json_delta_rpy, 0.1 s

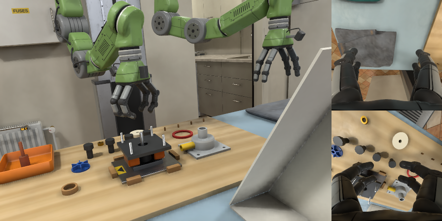R 441 -102 103, 1 0 -100, -45 89 -1, 52, tips 18 -34 133, 18 34 134, -18 34 134, -18 -34 134. L 477 386 153, 0 0 -100, 0 -100 0, 126, tips 18 74 147, 18 -74 147, -18 -74 147, -18 74 147. Base. Camera 1091 -290 280, -89 38 -25, 41 91 -9

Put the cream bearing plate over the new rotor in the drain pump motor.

{"right": {"position": {"x": -16.0, "y": 3.8, "z": -7.1}}}
